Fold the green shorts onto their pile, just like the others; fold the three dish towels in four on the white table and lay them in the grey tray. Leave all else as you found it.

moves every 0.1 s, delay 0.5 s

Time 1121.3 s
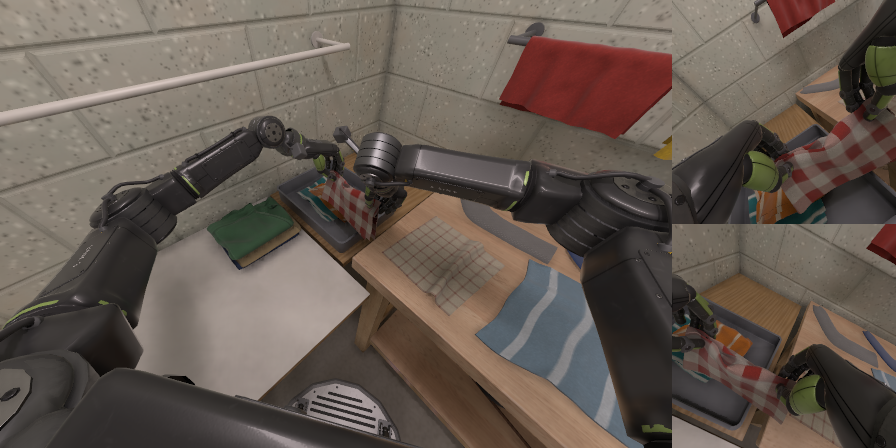C548 R523600355476596511574511566000t517547621i521562625m504562625r488556621l473560610e584550297 L500599384530595502422526444002t517457622i520440625m504440626r488439620l473444609e415571316 E512548

hold
hold
hold
hold
hold
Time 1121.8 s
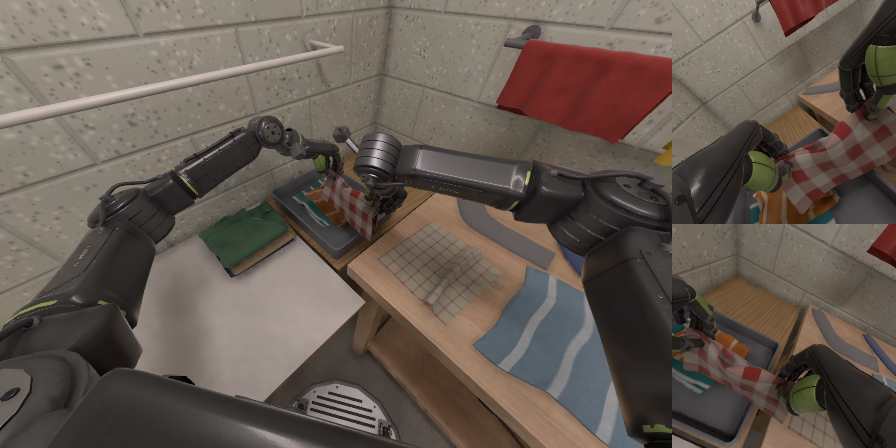C548 R523599355476596511574511566000t517547621i521562625m504562625r488556621l473560610e584550297 L500599384530595502422526444002t517457622i520440625m504440626r488439620l473444609e415571316 E512548

hold
hold
hold
hold
hold
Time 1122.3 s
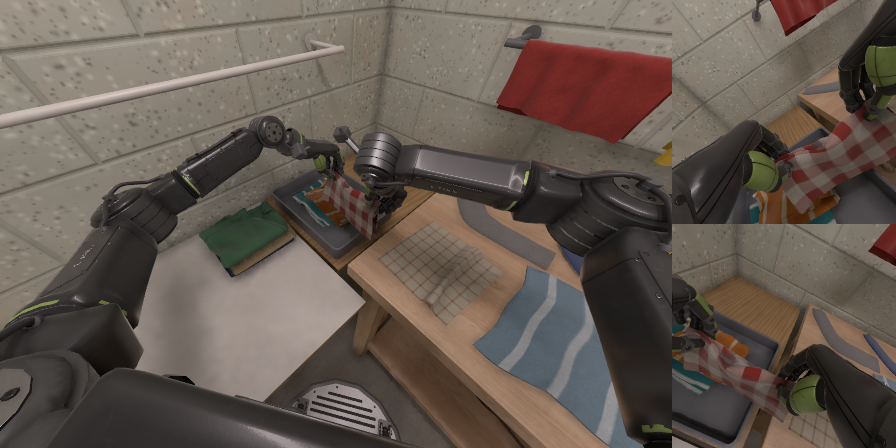C548 R523599355476596511574511566000t517547621i521562625m504562625r488556621l473560610e583550297 L500599384530595502422526444002t517457622i520440625m504440626r488439620l473444609e415571316 E512548

hold
hold
hold
hold
hold
